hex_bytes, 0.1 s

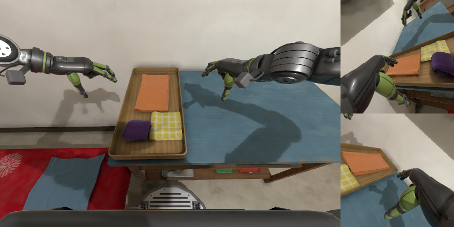R 163 300 371, -14 96 25, -47 -28 84, 96, tips 15 -12 123, 24 106 124, 7 106 125, -10 40 66, -21 39 59. L -259 301 364, 24 96 14, -84 27 -48, 96, tips 15 13 123, 24 -106 124, 7 -106 125, -10 -40 66, -21 -39 60. Base. Head 0 51. Camera 1232, 0 78 62, 100 0 0

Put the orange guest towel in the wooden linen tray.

done
